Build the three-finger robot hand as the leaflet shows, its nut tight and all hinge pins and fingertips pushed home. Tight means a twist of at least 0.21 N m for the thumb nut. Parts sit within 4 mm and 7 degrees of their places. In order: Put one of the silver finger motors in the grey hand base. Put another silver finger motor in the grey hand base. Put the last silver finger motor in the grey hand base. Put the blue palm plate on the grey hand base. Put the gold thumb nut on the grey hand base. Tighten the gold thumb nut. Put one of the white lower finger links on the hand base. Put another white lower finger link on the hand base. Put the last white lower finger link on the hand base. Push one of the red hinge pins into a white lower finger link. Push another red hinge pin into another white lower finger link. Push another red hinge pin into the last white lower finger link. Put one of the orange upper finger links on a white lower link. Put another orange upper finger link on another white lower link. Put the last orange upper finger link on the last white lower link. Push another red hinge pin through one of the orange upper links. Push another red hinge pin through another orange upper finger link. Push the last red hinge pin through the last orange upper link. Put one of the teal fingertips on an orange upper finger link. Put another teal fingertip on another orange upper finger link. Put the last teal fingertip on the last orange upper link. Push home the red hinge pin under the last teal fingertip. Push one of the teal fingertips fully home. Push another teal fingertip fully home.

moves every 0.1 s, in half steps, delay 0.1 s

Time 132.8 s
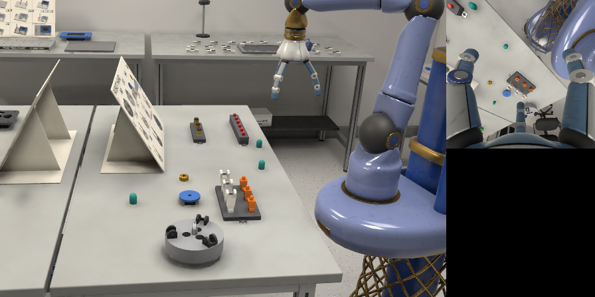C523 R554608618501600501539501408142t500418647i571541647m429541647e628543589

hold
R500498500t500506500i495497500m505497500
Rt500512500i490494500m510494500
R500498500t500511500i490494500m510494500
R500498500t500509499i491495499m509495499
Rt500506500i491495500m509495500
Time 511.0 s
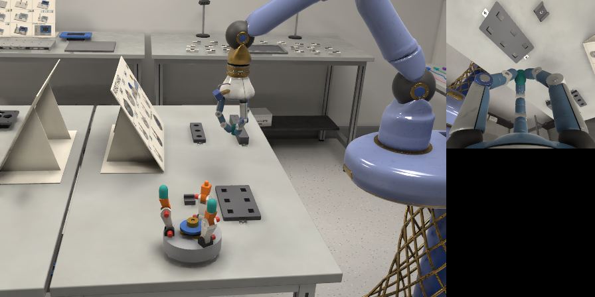C523 R509625578500600500458500591014t500485646i513507646m487507645e582528591

R464490374498504501500
R464494374498504501500
R462498374498506501500
R463504375
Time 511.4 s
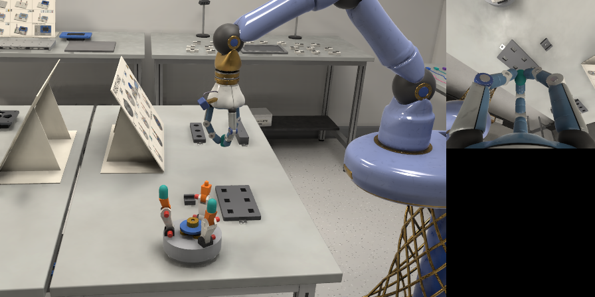C523 R502624551500600499462501592014t500485646i513507646m487507645e574536579

R462510378499504503500
R468516396
R473522416
R481526446498500501500
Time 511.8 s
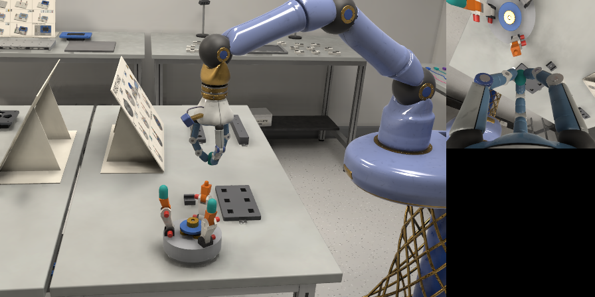C523 R495627529500600500464500593014t500485646i513507646m487507645e567550566

R491530473
R497526490
R497514499
hold
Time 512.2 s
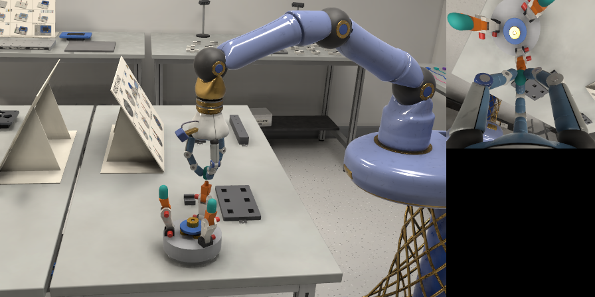C523 R494632525500600499464501593014t500485646i513507646m487507645e565554563

hold
hold
hold
R498506504t500515492i482490489
R497514507
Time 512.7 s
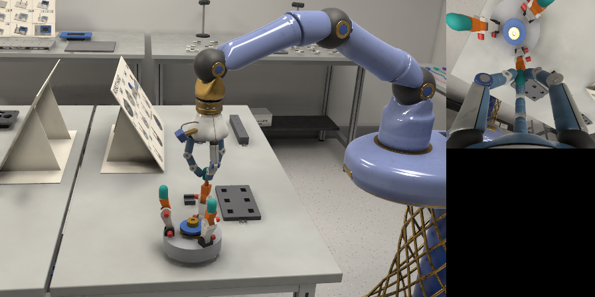C523 R494632526499600499464501593014t500485646i513507646m487507645e565555563

R499518505
R498518501
R499520498
R499524498
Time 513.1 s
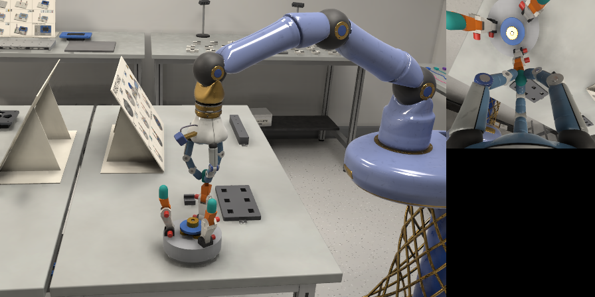C523 R493634526499600499464501593013t500486645i513507646m487508645e564555563

R499524498
R499524498t500513494i481489488
hold
hold
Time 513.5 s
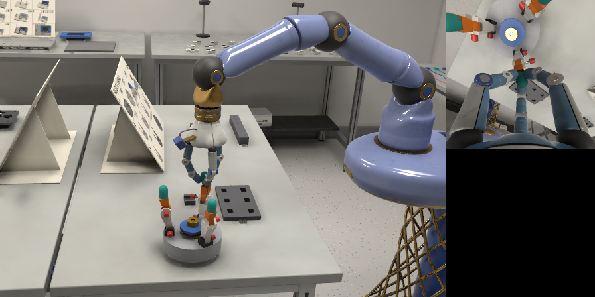C523 R493636526499600499464501593013t500486645i513506645m488509645e564556563

R499512498
Rt500514493i482492490m518488489
hold
hold
R500514500
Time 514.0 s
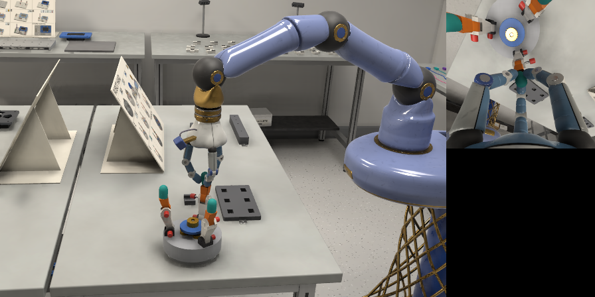C523 R493637526499600499464501593013t500486645i513506645m487509645e564556563

R500518500
Rm517487489
hold
hold
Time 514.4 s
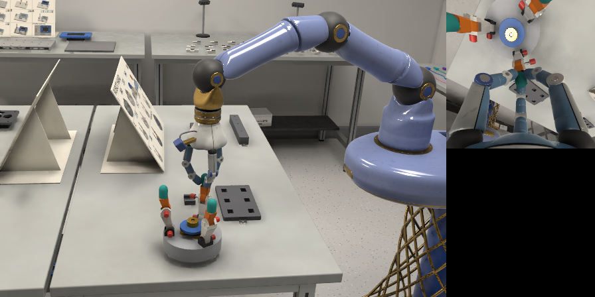C523 R493638526499600499464501593013t500486645i512506645m487508645e564557563

R502510499
hold
Ri483493491
R500508500t500511495i487495494m514490492
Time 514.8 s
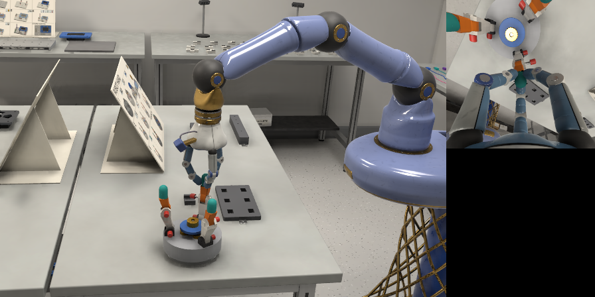C523 R493638526499600499464501593013t500486645i512506645m487508645e564557563

R499502498502500499500t500504498i495498498m505497497
R499496498505500497500t500499500i501500500m499500500
R499496498t500499500i501500500m499500500
Rt500498500i501501500m499501500
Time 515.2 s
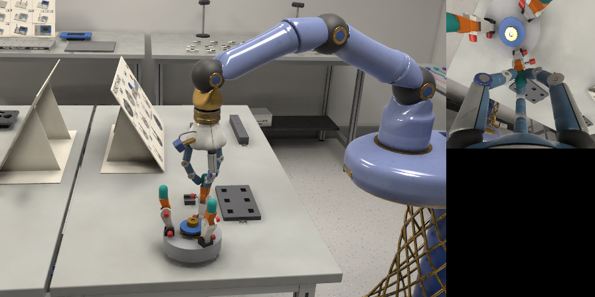C523 R493637526500600501464499593017t500484646i514507645m485509646e563558562

Rt500498500i502501500m499501500
Rt500496499i503502499m497502499
hold
Rt500497500i503502500m498501500
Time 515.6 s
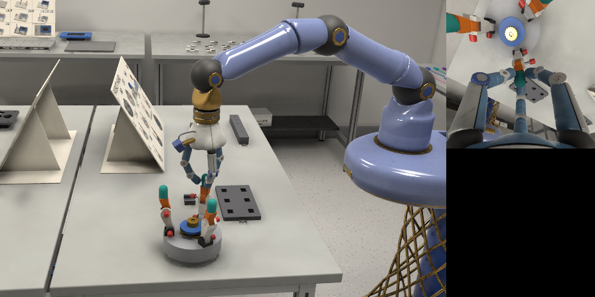C523 R493637526500600501464499593023t500480645i516508645m483510645e563558562

Rt500498501i503502501m498501501
Rt500498501i502502502
R500490500i502502502
R500476500t500499501m499500501
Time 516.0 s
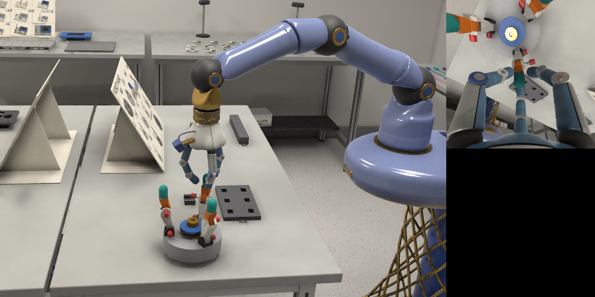C523 R493636526500600501464499593028t500478646i519511646m481511646e563558562

R500460500
R502452499m499500500
R502454499
R502464499
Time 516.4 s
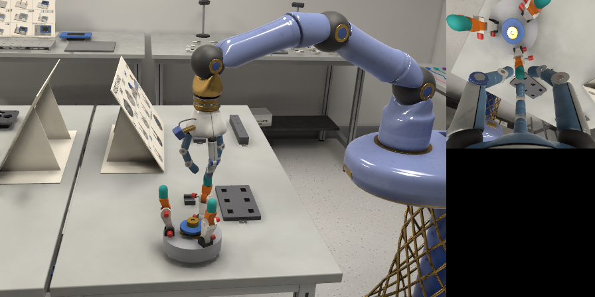C523 R493628526500600501464499593029t500477647i520511647m480511647e565556562

R502476499
R500488500
R500496500
R500498500
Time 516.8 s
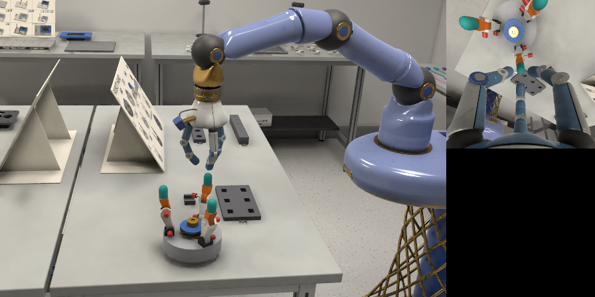C523 R493624526500600501464499593029t500477647i520511647m480511646e565555562

R500498500
hold
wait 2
B504500500
B512500500
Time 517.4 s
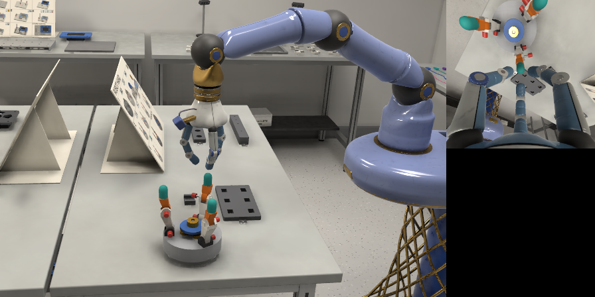C523 R493624525500600501464499593029t500477647i520511647m480511646e564555562

B520500500
B527501500
B533501501
B536501501
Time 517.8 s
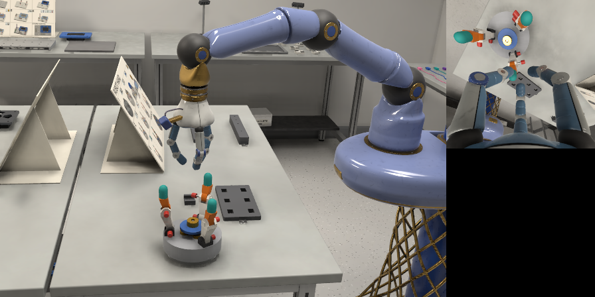C523 R482624524500600501463499593029t500477647i520511647m480511646e554555560

B538501501
B538502500
R500500500 B536501500
B531501500
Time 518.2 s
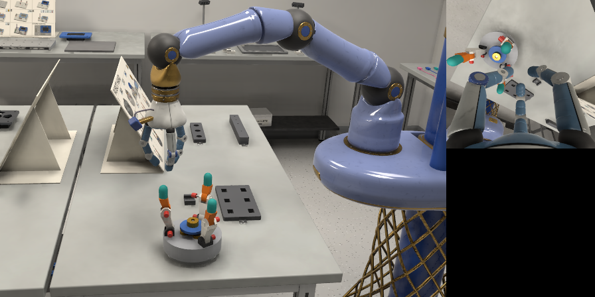C523 R467624521500600501463499593029t500477647i520511647m480511646e539555557

B525501501
B517501500
hold
hold
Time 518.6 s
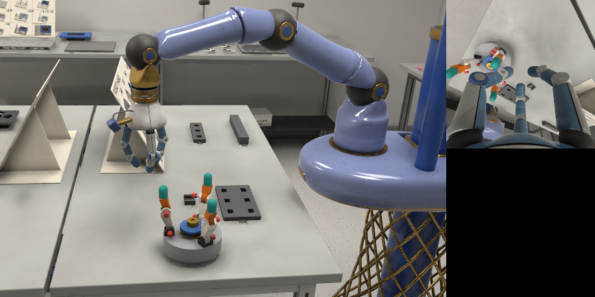C523 R459624519501600501463499593029t500477647i520511647m480511646e531555556

hold
hold
hold
hold
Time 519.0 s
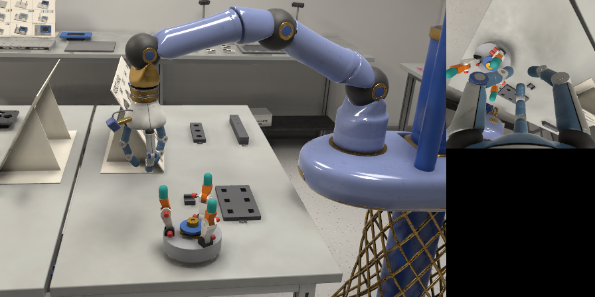C523 R460624519500600501463499593029t500477647i520511647m480511646e532555556

R504500502499486498500t500502500i498499500m501499500
R508500505498472497500t500505500i496498500m504498500
R511500510495454496500
R514502515494442494500t500504499i495497498m504498499
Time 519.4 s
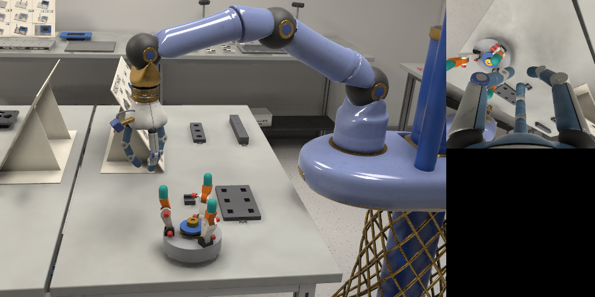C523 R461624520502600500446501584023t500481647i517510647m483510647e532554558

R516502519491428493500t500510495i487492493m512493494
R519504519491420493500t500499500i499500500m501499500
R519504519490416495500t500498501
R519504519488414496500i506504503m495503503
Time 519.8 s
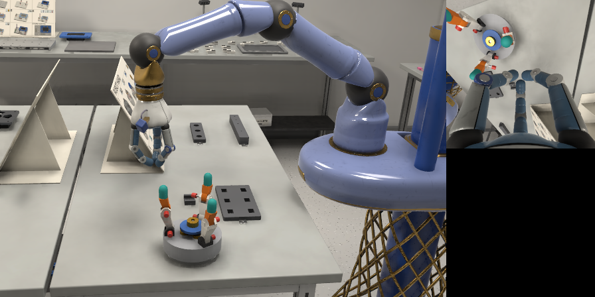C523 R464625523507600496410508544014t500484646i512507645m487507645e532550564

R519506519486414497500
R519508519485416495500
R519510519484414496500
R517512520485414498500
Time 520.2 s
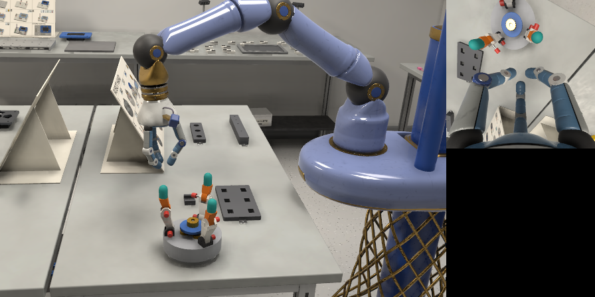C523 R469627525513599492402512482019t500483646i515509646m485509646e531548571

R517512517483416499500e490504541
R516514516481416500500
R515514517479416501500
R516516516478416502500
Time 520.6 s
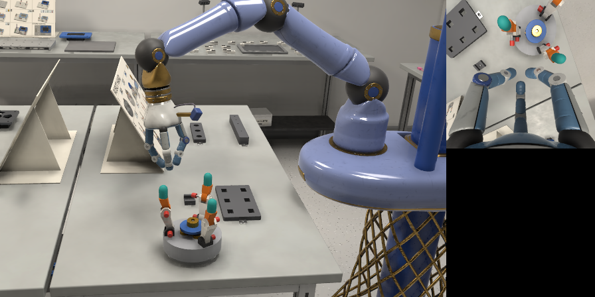C523 R473630528519598489431505428019t500483646i515509646m485509646e529549579

R515518514478416502500
R513520513476418503500
R513520513474418504500
R513520513474416507500
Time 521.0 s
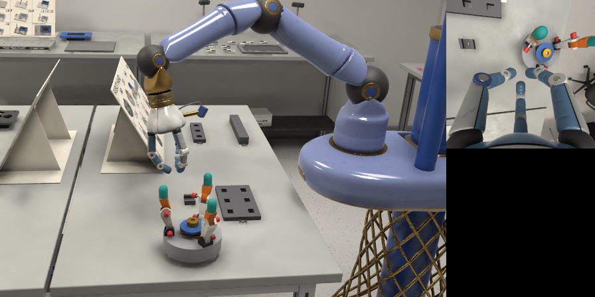C523 R477633531524596485484489402019t500483646i515509646m485509646e526552587

R511520510474418507500
R511524507472418508500
R511524507472420508500e484536535
R510524505470420509500
